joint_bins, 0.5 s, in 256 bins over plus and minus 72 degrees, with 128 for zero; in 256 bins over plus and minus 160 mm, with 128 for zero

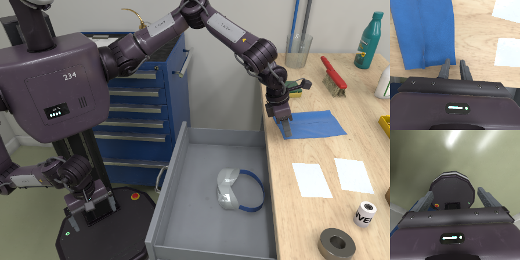R joints -9 7 -34 126 2 -115 33, 318 -61 17, 0 0 -100, 0 -100 0, 110. L joints -36 127 15 80 -57 15 -25, 545 561 190, 24 25 -94, 73 -68 0, 24. Torso joints 598. Camera 954 -94 737, -66 46 -59, 60 80 -5

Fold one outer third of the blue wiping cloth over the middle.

128 128 128 128 128 128 128 255 121 128 128 126 133 127 129 55 128
